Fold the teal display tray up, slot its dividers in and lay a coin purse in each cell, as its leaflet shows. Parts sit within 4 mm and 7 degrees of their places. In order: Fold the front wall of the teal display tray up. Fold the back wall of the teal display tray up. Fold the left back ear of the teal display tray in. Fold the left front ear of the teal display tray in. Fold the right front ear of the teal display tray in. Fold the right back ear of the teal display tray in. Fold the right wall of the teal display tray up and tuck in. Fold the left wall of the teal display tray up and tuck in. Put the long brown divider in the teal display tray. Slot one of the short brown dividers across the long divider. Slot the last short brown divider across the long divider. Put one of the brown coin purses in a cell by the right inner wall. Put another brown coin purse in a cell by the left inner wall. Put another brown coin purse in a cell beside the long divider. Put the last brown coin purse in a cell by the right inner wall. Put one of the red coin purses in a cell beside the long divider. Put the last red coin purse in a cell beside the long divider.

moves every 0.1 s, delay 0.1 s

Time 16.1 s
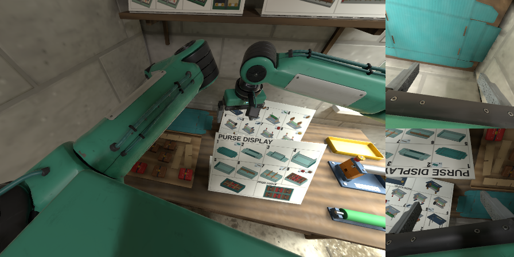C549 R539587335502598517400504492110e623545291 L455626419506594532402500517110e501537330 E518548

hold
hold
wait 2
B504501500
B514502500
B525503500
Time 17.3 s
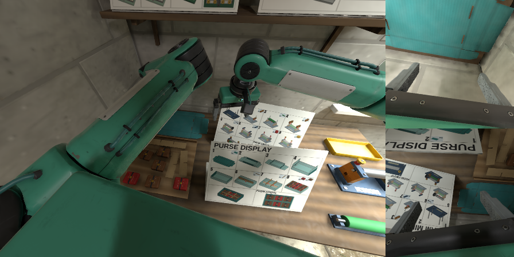C550 R537588336502599517401504490110e621545291 L451627417505595532401500515110e499537327 E517549

hold
hold
hold
hold
hold
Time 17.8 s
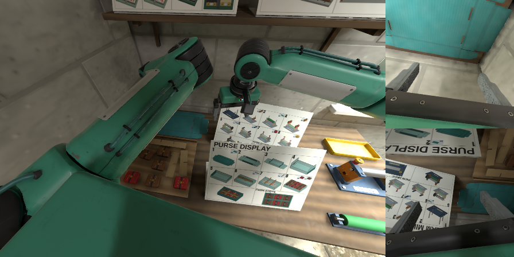C550 R537587336502598517401504490110e621545294 L452626418505594532401500515110e499537330 E517549

hold
hold
hold
R504500499500498500500 L501503495499507502500
R507500498499496499500 L502506491497514504500
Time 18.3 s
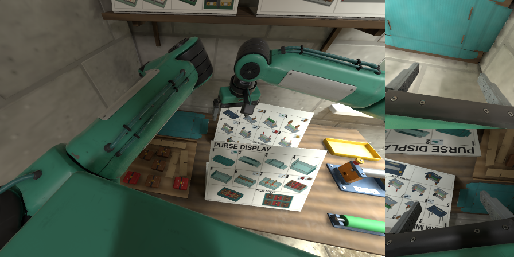C550 R537587336502598517401504490110e621545294 L452626418505594533401500515110e499537330 E517549

R509499496499495499500 L503507487496517505500
R509499495499495499500 L503506487497518505500
R509499495499495499500 L503507487497518504500
R509499496499495499500 L502507487496517504500
R508499497499495499500 L502508488496517505500
